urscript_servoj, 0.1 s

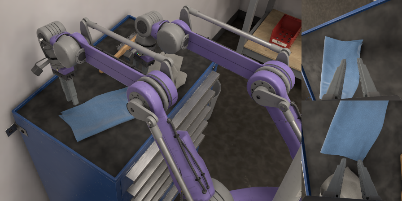R joints -39 44 90 10 85 94, 479 283 1023, -11 18 -98, 82 57 2, 28. L joints 36 36 97 -2 103 -92, 434 513 1026, -28 -10 -96, 78 55 -28, 27. Torso joints 332. Camera -391 416 1974, 63 -13 -77, -18 -98 2
servoj([-0.6869, 0.7754, 1.5774, 0.1661, 1.4887, 1.6337]) # right
rq_move(166) # right
servoj([0.6228, 0.6368, 1.6853, -0.0411, 1.8032, -1.5985]) # left
rq_move(168) # left
set_torso([0.332])

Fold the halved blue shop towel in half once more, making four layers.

servoj([-0.7063, 0.6704, 1.6389, 0.1286, 1.4289, 1.4958]) # right
servoj([0.5823, 0.5823, 1.6931, -0.0331, 1.7730, -1.4079]) # left
rq_move(163) # left
